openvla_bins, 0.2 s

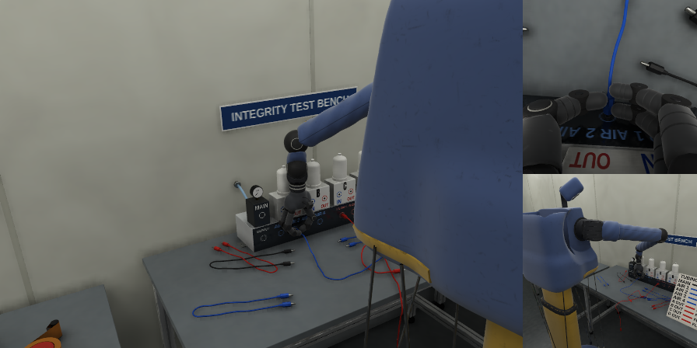R 143 225 1631, 5 94 34, -88 20 -43, 3, tips 0 -15 160, 15 8 161, -15 13 161. Base. Camera 799, -6 -94 -32

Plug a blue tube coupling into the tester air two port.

128 128 128 128 128 128 0 128 128 128 128 128 128 128 128 128 128 128 128
